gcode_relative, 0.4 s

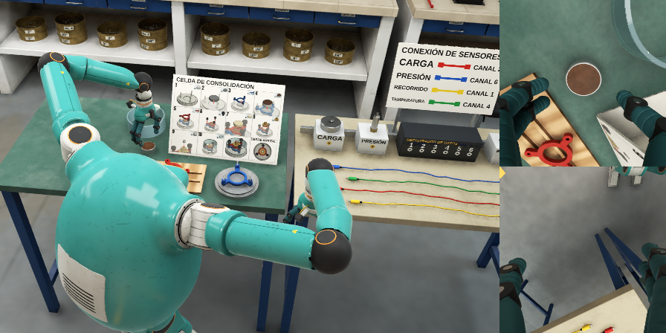R 297 -383 162, 0 0 -100, 0 100 0, 126, tips 0 -75 146, 12 74 147, -12 74 147. L 410 383 68, -2 -1 -100, 100 2 -2, 77, tips 0 48 145, 12 -46 147, -12 -46 146. Base. Camera -615 -771 1260, 62 42 -66, 58 -81 4

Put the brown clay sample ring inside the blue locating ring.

T2 G91 G1 X1.2 Y2.9 Z-1.2 A0.0 B0.1 C-0.5 S76.9
